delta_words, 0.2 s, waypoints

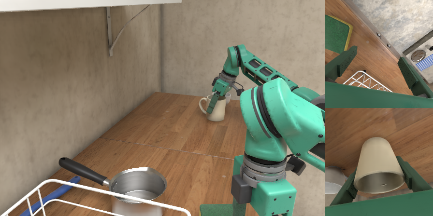R 216 436 1158, -29 94 17, -52 0 -85, 78. L 159 397 399, 0 100 0, 21 0 -98, 104. Base. Camera 483, 0 35 94, 100 0 0

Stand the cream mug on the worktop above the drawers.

R up 1 tipaway 0 open 26 L right 0 B500500500
